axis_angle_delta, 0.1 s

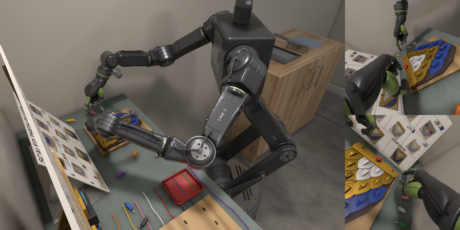R 632 11 76, 0 0 -100, 78 63 0, 0, tips 33 78 94, 28 110 121, 5 40 64, -10 37 59, -22 38 55. L 565 220 91, 14 -21 -97, -56 79 -25, 16, tips 17 -25 107, 17 -69 108, 6 -44 74, -10 -40 66, -21 -39 59. Base. Camera 293 935 753, 0 -78 -63, -100 2 -2

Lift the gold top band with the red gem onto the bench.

right position: 0.8 0.1 -0.9; rotation: 0.12 -0.85 -0.52 0.4; thumb: 0.0 0.0 0.0; index: 0.0 0.0 0.0; middle: 0.0 0.0 0.0; ring: 0.0 0.0 0.0; little: 0.0 0.0 0.0
left position: 0.6 0.0 -1.3; rotation: 0.01 -0.85 0.53 0.9; gripper: 1.6; thumb: 0.0 0.0 0.0; index: 0.1 0.0 0.0; middle: 0.0 0.0 0.0; ring: 0.0 0.0 0.0; little: 0.0 0.0 0.0
base: 0.0 0.0 0.0
